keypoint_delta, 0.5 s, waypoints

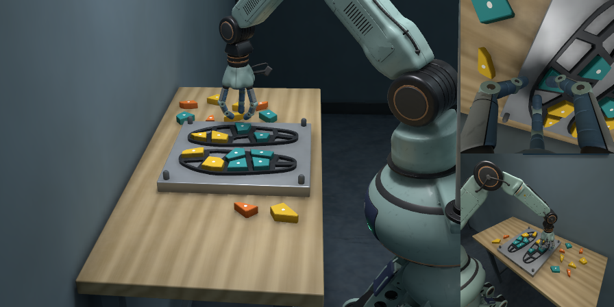R 0 709 1568, 0 100 0, -18 0 -98, 33, tips 0 -25 146, 21 12 145, -21 12 145. Base. Camera 784, -2 47 88, 100 4 0

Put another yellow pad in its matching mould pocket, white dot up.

R473525605516501499485500499t500498501i503501501m498502501 B500500500
